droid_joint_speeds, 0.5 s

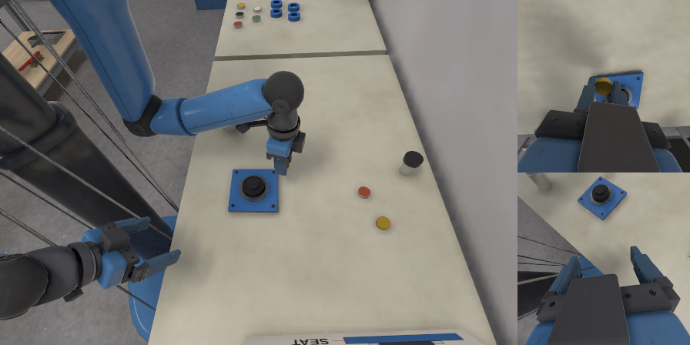R joints -29 -30 132 38 -78 -58, 237 24 127, 4 70 -71, 100 -5 0, 94. L joints 31 -13 125 0 -111 -10, 305 349 83, 0 0 -100, 34 -94 0, 31. Torso joints 762. Base. Camera 540 35 634, -40 39 -83, 76 64 -7

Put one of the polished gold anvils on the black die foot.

[0.00, 0.00, 0.00, 0.00, 0.00, 0.00, 0.00, -0.33, -0.35, 0.24, 0.00, 0.11, 0.33, 0.73, 0.000, 0.000, 0.000, 0.000]
